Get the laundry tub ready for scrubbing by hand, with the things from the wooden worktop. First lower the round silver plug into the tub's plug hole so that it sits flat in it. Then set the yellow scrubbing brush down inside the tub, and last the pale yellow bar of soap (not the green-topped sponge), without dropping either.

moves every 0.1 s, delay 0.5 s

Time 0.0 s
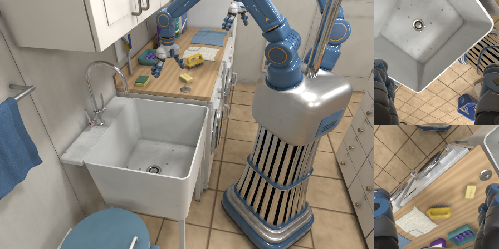C537 R568596598500600500415500448115t500428616i515570617m485570617e639523576 L480622514500600500585500553115t500572616i515429617m485429617e544527499

hold
R500501500 L500501500
R500505500e500505500 L500505500e500505500
R500510500e500511500 L500510499e500511500
R501515500e501516500 L501515499e501516500
R500518500e501519500 L500518500e501519500
R500522500e500521500 L500522500e499521500
R500525499e499521500 L500525500e498522501
R500524499e499521500 L500525500e498522501
R501521500e500521500 L500522499e500521500
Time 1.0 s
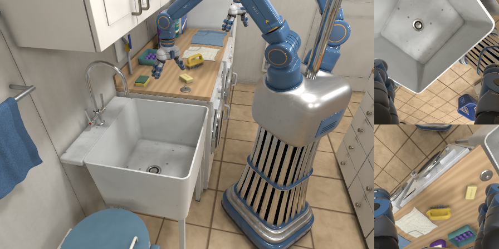C537 R568600598500600500415500448115t500428616i515570617m485570617e639527576 L480625514500600500585500553115t500572616i515429617m485429617e544531500

R501520500e500521500 L501520499e501520499
R501520500e500521500 L501519500e501520500
R500521499e500521500 L500520500e500521500
R500521500e500521500 L500521500e500521500
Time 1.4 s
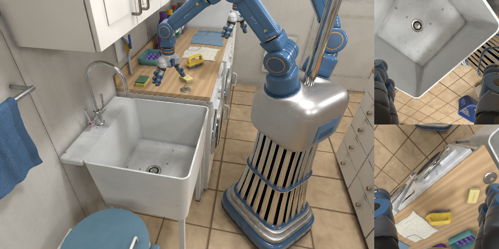C537 R568610598500600500415500448115t500428616i515570617m485570617e639536576 L480635514500600500585500553115t500572616i515429617m485429617e543541500

R500520500e500521500 L500520500e500520500
R500520500e500520500 L501520500e500520500
R501519499e500520500 L501519500e500520500
R501520499e501520500 L500520499e500520500
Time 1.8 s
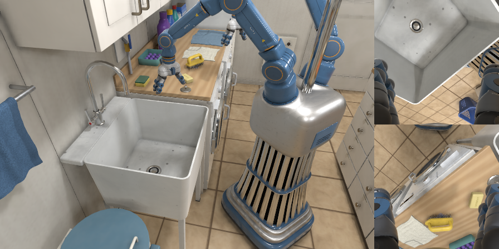C537 R568619598500600500415500448115t500428616i515570617m485570617e639546576 L480644514500600500585500553115t500572616i515429617m485429617e544550500

R500520500e500520500 L500520500e500520500
R500519500e500520500 L500519500e500520500
R500520500e500520500 L500520500e500520500
R500519500e500520500 L500519499e500520500
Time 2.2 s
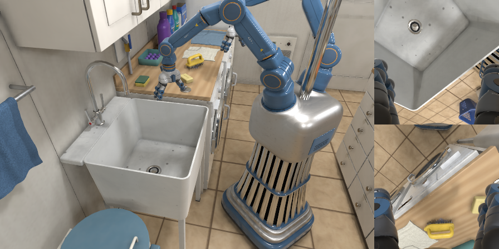C537 R568629598500600500415500448115t500428616i515570617m485570617e639555576 L480654514500600500585500553115t500572616i515429617m485429617e544559500

R500519500e500520500 L501519499e500520500
R500519499e501520500 L500519500e501520500
R501520499e501520500 L500520500e500520500
R501519500e500520500 L500520500e500520500
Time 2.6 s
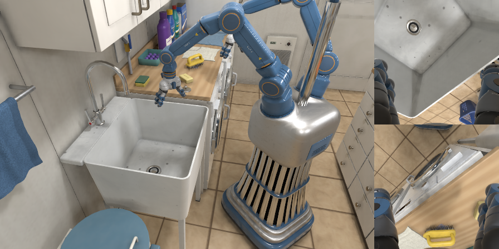C537 R568637598500600500415500448115t500428616i515570617m485570617e639563576 L480663514500600500585500553115t500572616i515429617m485429617e543568500

R500517500e500520499 L500517500e501519499
R500513500e501518499 L500512500e503517498
R500507500e501512500 L500507499e502511499
hold
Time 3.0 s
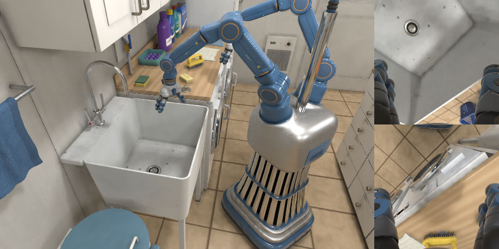C537 R568646598500600500415500448115t500428616i515570617m485570617e639572576 L480671514500600500585500553115t500572616i515429617m485429617e544576500

hold
hold
L501501500
hold
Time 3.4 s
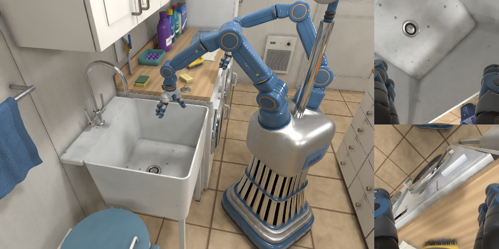C537 R568653598500600500415500448115t500428616i515570617m485570617e640580576 L480678514500600500585500553115t500572616i515429617m485429617e544584499

R503501500 L501500502t500498500i500504500m500504500
R512501502 L503497511t500496502i500502501m500502501
R522500505 L506495522t500492503i500506502m500506502
R534500509 L510492534500501500500t500496500i500504500m500504500
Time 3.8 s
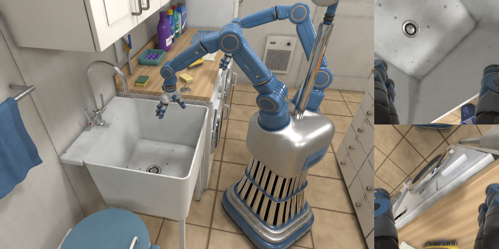C537 R568653598500600500415500448115t500428616i515570617m485570617e639580576 L479678514500600500585500553115t500572616i515429617m485429617e544583499

R543499511 L513490541t500492499i500509499m500509499
R547499512 L514488545500501500500t500492498i500509499m500509499
R548498512 L515488547500502500500t500492499i500509499m500509499
R546499512 L515489547500502500500t500491499i500510499m500510499
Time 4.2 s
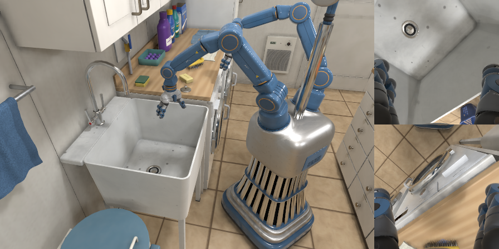C537 R571653599500600500415500448115t500428616i515570617m485570617e644578576 L480678517500600500585500553115t500570617i515432618m485432618e545583501

R541500512 L514489547500502500500t500490499i500511499m500511499
R530500509 L513489547t500490500i500511500m500511500
R519500506 L513490548500501500500t500489500i500512500m500512500
R509500502 L512489548t500488500i500512500m500512500
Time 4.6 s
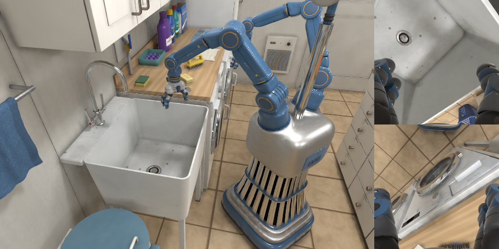C537 R590653604500600500415500448115t500428616i515570617m485570617e660573575 L486673536500600500586500551096t500560617i515442618m485442618e548582507

L512491547501502500500t500489500i500512500m500512500
L512500542t500488500i500512500m500512500
L510510534500501500500t500488500i500511500m500511500
L505516519t500495499i500504499m500504499
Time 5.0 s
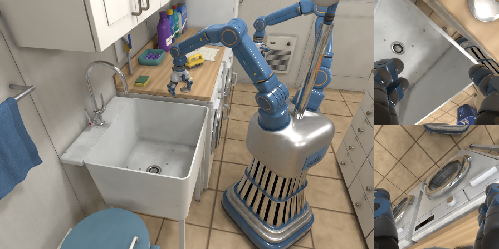C537 R606653608500600500415500448115t500428616i515570617m485570617e670571573 L492668557500600500587500549074t500550616i515453617m485453617e549583516

L502516507t500489496i500509497m500509497
L500510500t500497500i500502500m500502500
Lt500493498i500505499m500505499
Lt500501501i500500501m500500501
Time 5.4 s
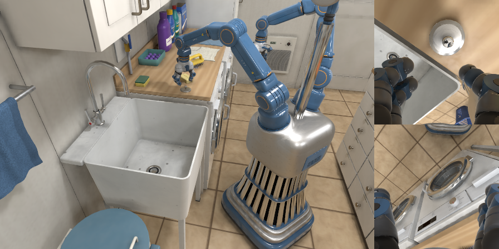C537 R607653608500600500415500448115t500428616i515570617m485570617e670571573 L497666574500600500588500548052t500538616i515464617m485464617e550586524

Lt500497500i500502500m500502500
L501501500t500502501i500498501m500498501
L501508502500501500500t500497499i500502499m500502499
L501515504500502500500t500502501i500499501m500499501
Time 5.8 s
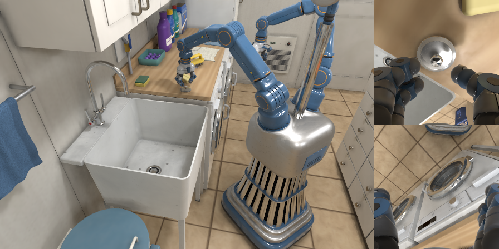C537 R607653608500600500415500448115t500428616i515570617m485570617e670571573 L498672579500600500588500547034t500528615i515472616m485472616e549589529

L501516503
L501513501i500499501m500499501
hold
L500502499
Lt500499500i500501500m500501500
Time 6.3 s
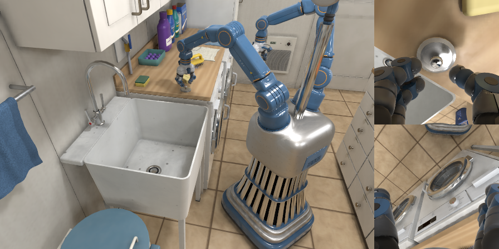C537 R607653608500600500415500448115t500428616i515570617m485570617e670571573 L498675580500600500589500546031t500527615i515473617m485473617e549590530

Lt500494500i500506500m500506500
Lt500488500i500512500m500512500
Lt500498499i500502499m500502499
Lt500495498i500505498m500505498
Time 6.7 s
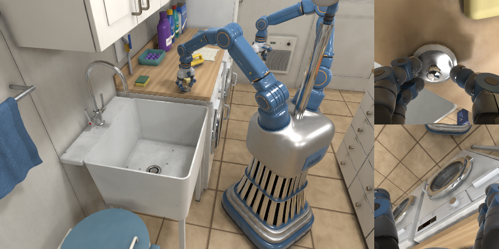C537 R607653608500600500415500448115t500428616i515570617m485570617e670571573 L498679581500600500589500546034t500529616i515472617m485472617e548591531

Lt500496500i500505500m500505500
Lt500496500i500504500m500504500
Lt500497501i500504501m500504501
Lt500499499i500502499m500502499
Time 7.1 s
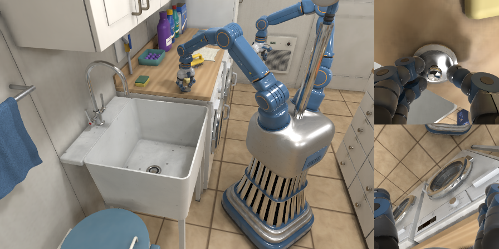C537 R607653608500600500415500448115t500428616i515570617m485570617e670571573 L498679581500600500589500546020t500522616i515479618m485479618e548591531

Lt500496498i500504498m500504498
Lt500493496i500506497m500506497
Lt500495497i500504498m500504498
Lt500496498
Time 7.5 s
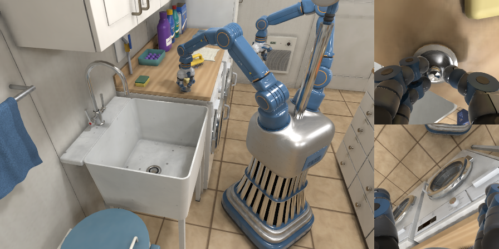C537 R607653608500600500415500448115t500428616i515570617m485570617e670571573 L498679581500600500589500546014t500518616i515482618m485483618e548591531

Li499504498
Li498504498m501502499
hold
L500497500
L501492500t500496498m502502499
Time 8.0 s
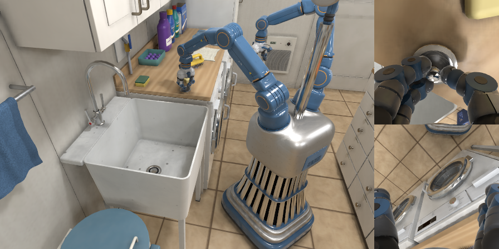C537 R607653608500600500415500448115t500428616i515570617m485570617e670571573 L498679581500600500589500546008t500516614i516484616m484486616e548591531

L500486499i498505498
L498481497
L498480496
L498482497
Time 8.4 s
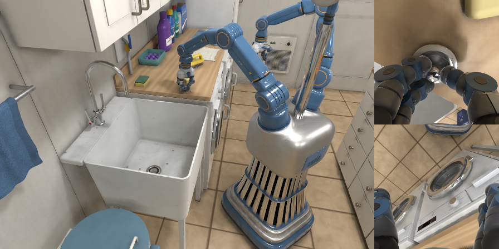C537 R607653608500600500415500448115t500428616i515570617m485570617e670571573 L498679581500600500589500546008t500516614i516484616m484486616e548591531

L499488498i497505497
L499494499
hold
hold
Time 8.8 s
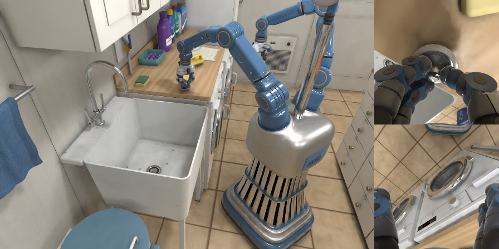C537 R607653608500600500415500448115t500428616i515570617m485570617e670571573 L498673580500600500589500546008t500515614i516485617m484486616e549590529

L499500498
L494500489
L488500477
L482504466
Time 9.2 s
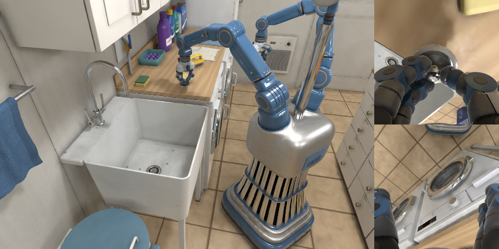C537 R607653608500600500415500448115t500428616i515570617m485570617e670571573 L497669579500600500589500546008t500515614i516485616m484486616e549588528

L478509458
L475515455
L474519455i496505498m503503499
L474522457
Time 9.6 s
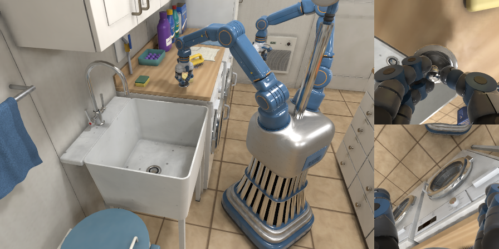C537 R607653608500600500415500448115t500428616i515570617m485570617e670571573 L496669576500600500589500546008t500515614i516485616m484486616e549588527

L475524459
L476528460
L477531461
L479532461
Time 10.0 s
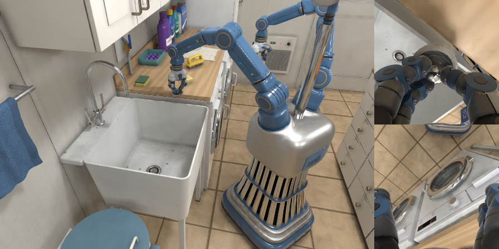C537 R607653608500600500415500448115t500428616i515570617m485570617e670571573 L484675556500600500589500546007t500515614i516485616m484486616e544588518

L481532460
L483533461
L484534462t500496499i496506497
L483535462
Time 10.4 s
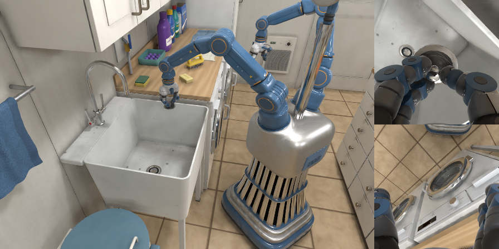C537 R607653608500600500415500448115t500428616i515570617m485570617e670571573 L473687538500600500589500546007t500515614i516485617m485486616e536594514

L482536463
L482536463
L482536464i495505497m503502499
L484534465t500497498
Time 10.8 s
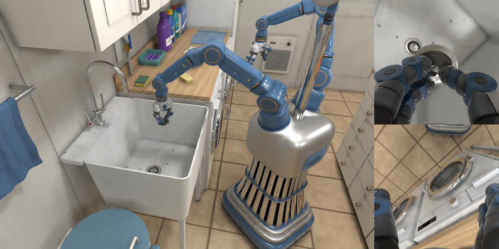C537 R607653608500600500415500448115t500428616i515570617m485570617e670571573 L465702521500600500589500546007t500516614i516485617m485487616e528603508

L487531468t500498499i495504498m504501500
L490524476
L493517484
L497509493t500498499i496503498
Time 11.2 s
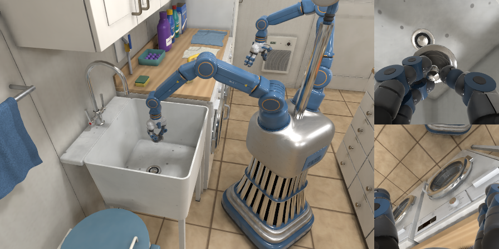C537 R607653608500600500415500448115t500428616i515570617m485570617e670571573 L457718505500600500589500546007t500516615i516485617m485486616e519618502

L499502498m503500499
Lt500499500i497503499
Lm503500500
L500501500i497504498
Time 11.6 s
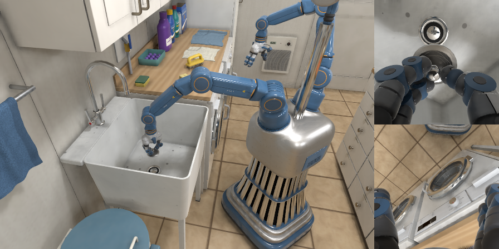C537 R607653608500600500415500448115t500428616i515570617m485570617e670571573 L453729494500600500589500546008t500516615i516485617m485486617e516628497

L499511502t500498499
L499524505i497503499
L497537508t500499499i497502499m502500500
L496546510i497501499
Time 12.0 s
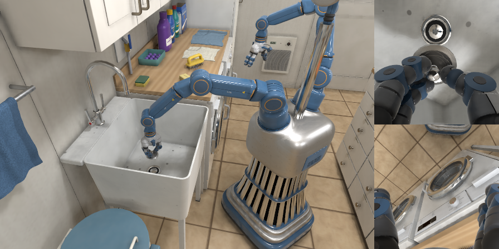C537 R607653608500600500415500448115t500428616i515570617m485570617e670571573 L452730493500600500589500546009t500516615i516484617m485486616e515630496

L495550510i498501499
L495549508t500499500
L497542506i498502499
L498533504t500498499i497503498m501501499
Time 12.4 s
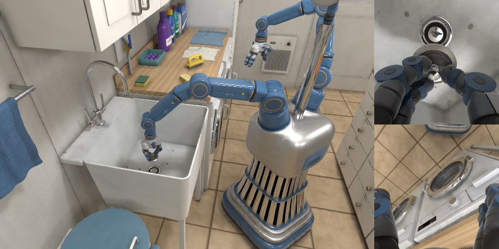C537 R607653608500600500415500448115t500428616i515570617m485570617e670571573 L451740495500600500589500546009t500516616i516484617m485486617e514639497

L499522501i497503499
L500514500
Lt500498499m502501500
L500502500i498502499
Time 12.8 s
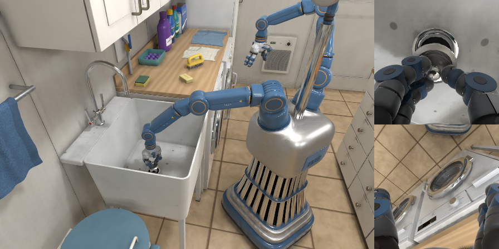C537 R607653608500600500415500448115t500428616i515570617m485570617e670571573 L450761499500600500589500546010t500517616i516484617m485485617e515665498

Lt500499500i499501500m501500500
Lt500501500i500499500m500499500
Lt500502500i500498500m500498500
Lt500502500i500497500m500497500
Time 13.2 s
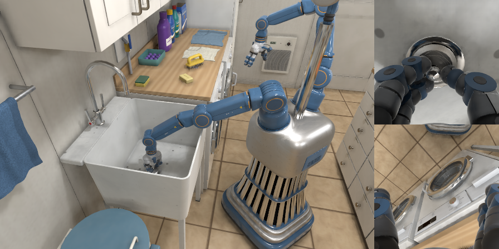C537 R607653608500600500415500448115t500428616i515570617m485570617e670571573 L450768500500600500589500546009t500516615i515484617m485486616e519678497

Lt500503500i499497500m500497500
Lt500506500i499494500m500494500
Lt500509500i499491500m500491500
Lm500491501
hold
Lt500503500
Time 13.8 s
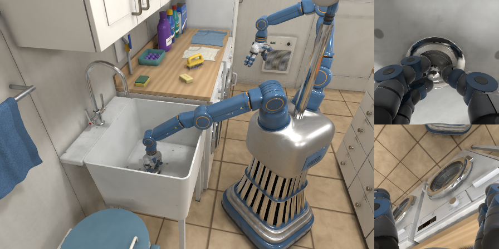C537 R607653608500600500415500448115t500428616i515570617m485570617e670571573 L449768500500600500589500546013t500518616i516482617m484484617e519679497

hold
hold
hold
L500489500
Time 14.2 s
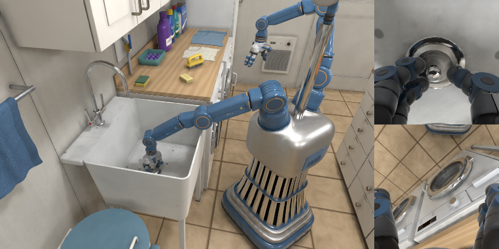C537 R607653608500600500415500448115t500428616i515570617m485570617e670571573 L449768500500600500589500546026t500525616i515476617m484477617e519679497

L501477500
L503464505500502501500
L507457511499504502500m501499500
L509451517499506503500t500501500
L511451522499508503500
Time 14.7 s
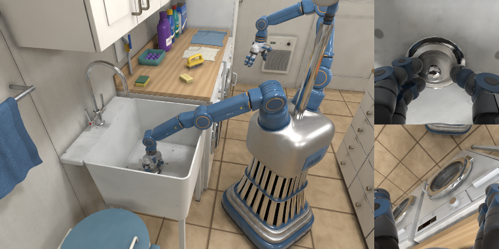C537 R607653608500600500415500448115t500428616i515570617m485570617e670571573 L449767499500600500589500546032t500528616i515473617m484474617e517675498

L512452525498510504500i500499500m500499500
L514453525498510504500
L514453525498509504500t500501500m500499500
L512453525499509504500
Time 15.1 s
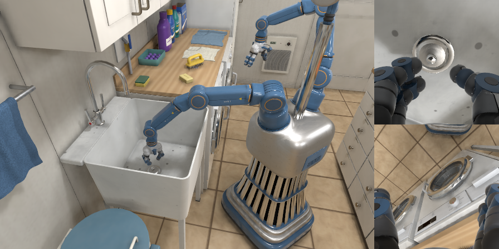C537 R607653608500600500415500448115t500428616i515570617m485570617e670571573 L451751503497600500591503542033t500528616i515473617m485473617e513653501

L512453525499509504500i500499500m500499500
L513454526499509504500
L515455528499509504500t500501500i500499500m500499500
L516457531500510504500
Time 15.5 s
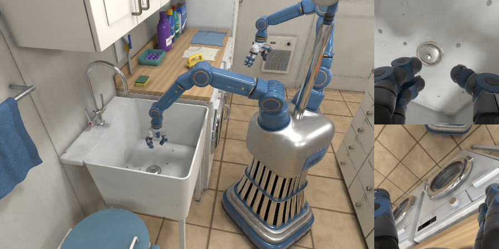C537 R607653608500600500415500448115t500428616i515570617m485570617e670571573 L456730514490599498595510529034t500529616i515473617m485473617e517626507

L517458533500510505500t500501500i500499500m500499500
L517460533500510505500
L520462535500510505500t500501500i500499500m500499500
L522464536500510505500e524477500
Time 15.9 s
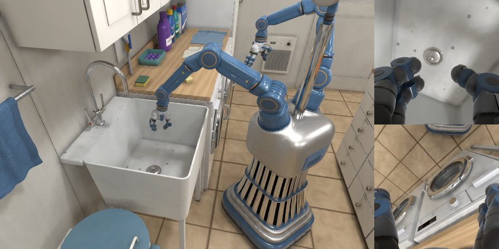C537 R607653608500600500415500448115t500428616i515570617m485570617e670571573 L463707527482598499597518513036t500530616i515472617m485472617e529602513

L523466537501510505500t500501500i500499500m500498500
L524468537501510505500m500499500
L525472539501510505500t500501500i500498500m500499500
L526475542501510505500i500499500
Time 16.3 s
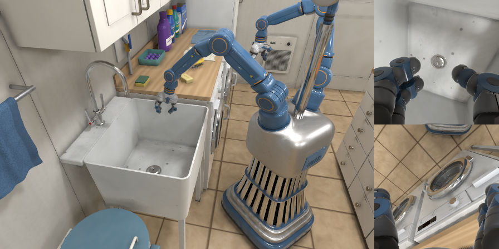C537 R607653608500600500415500448115t500428616i515570617m485570617e670571573 L471689542474597503597526498038t500531616i515471617m485471618e541589515

L526478544501510505500t500501500i500499500m500499500
L526481544501510504500
L526482545502510504500t500501500i500499500m500499500
L525483545502510505500m500499500
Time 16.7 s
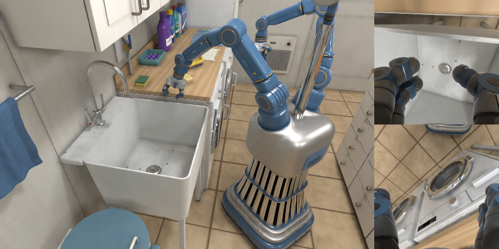C537 R607653608500600500415500448115t500428616i515570617m485570617e670571573 L482675558467594509593534484040t500532616i515470618m485470618e551581515

L524483545502509505500
L524483546503509504500
L524484547503510504500
L524484547503510504500
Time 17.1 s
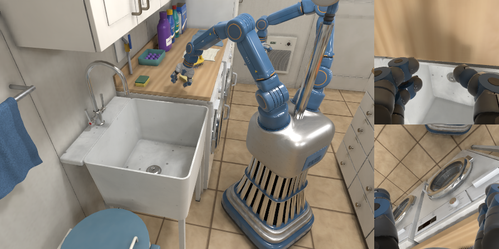C537 R607653608500600500415500448115t500428616i515570617m485570617e670571573 L493667578463591516587541471041t500533616i515469618m485469618e558578519

L523485548503510504500
L522488549503510504500
L520489549504510505500
L519489550504510504500
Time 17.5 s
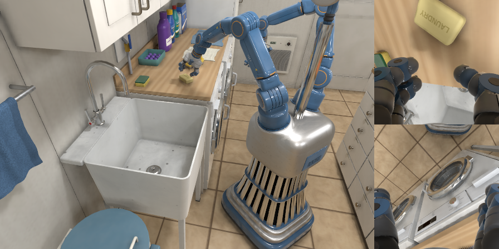C537 R607653608500600500415500448115t500428616i515570617m485570617e670571573 L504659598459588525578547460042t500533616i515469618m485468618e563578526

L520488550504510504500
L520489550504510504500
L518493549504509503500
L511500547504508503500
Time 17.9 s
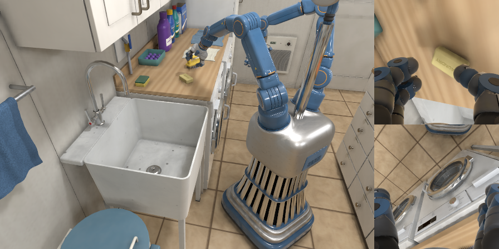C537 R607653608500600500415500448115t500428616i515570617m485570617e670571573 L514654620458584535569554451042t500533616i515468618m485468618e567581535

L503507537503506502500
L497512524
L495510511
L497505503
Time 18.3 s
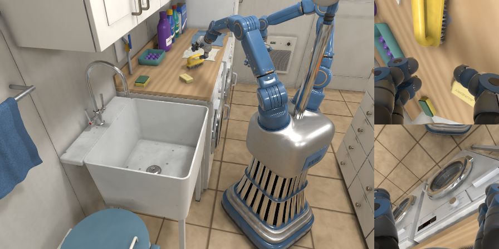C537 R607653608500600500415500448115t500428616i515570617m485570617e670571573 L522649642460580545558560445042t500533616i515468618m485468618e569589546

hold
hold
hold
hold
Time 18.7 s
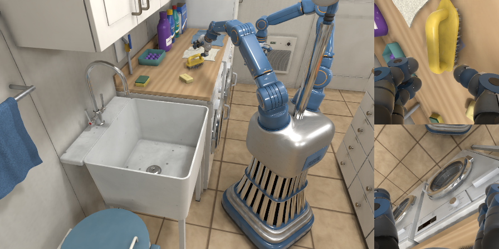C537 R607653608500600500415500448115t500428616i515570617m485570617e670571573 L522654654461578549554562444042t500533616i515468618m485468618e568598555

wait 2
L500499499
hold
L501499500
hold
L500500501500500501500
L498503504502501503500
L496508509504501503500
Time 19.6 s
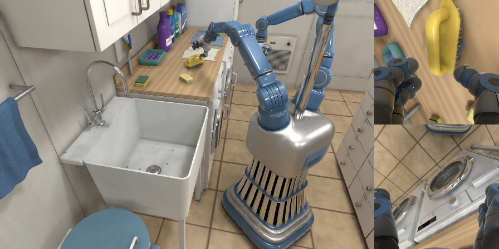C537 R607653608500600500415500448115t500428616i515570617m485570617e670571573 L522654654461578549554563444042t500533616i515468618m485468618e568598555

L491517516503501502500
L486524520
L486524517
L488519512
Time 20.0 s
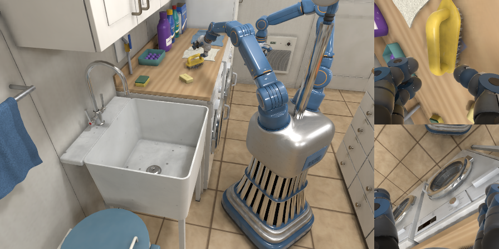C537 R607653608500600500415500448115t500428616i515570617m485570617e670571573 L522654655460576551552564444042t500533616i515468618m485468618e568598555

L492512508
L495507506
L498503503
L500501501
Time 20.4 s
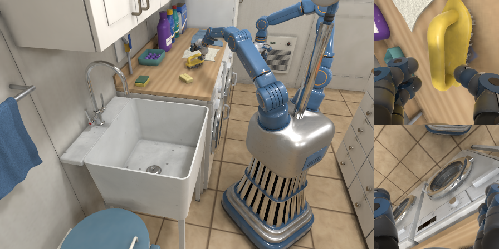C537 R607653609500600500415500448115t500428616i515570617m485570617e670571573 L516663662459575552551566445042t500533616i515468618m485468618e566610562

hold
Lt500497500i500504500m500504500
Lt500495500i500506500m500506500
Lt500495500
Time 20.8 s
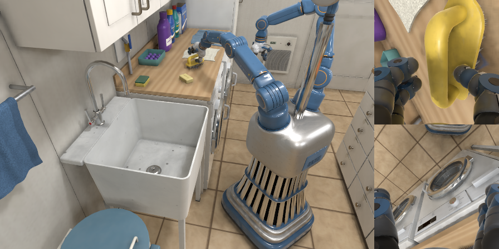C537 R607653608500600500415500448115t500428616i515570617m485570617e670571573 L514667665459575553551566445042t500533616i515468618m485468618e564617564

Lt500495500i500506500m500506500
Lt500495500i500506500m500506500
Lt500495500i500506500m500506500
Lt500495500i500506500m500506500
Lt500495500i500506500m500506500
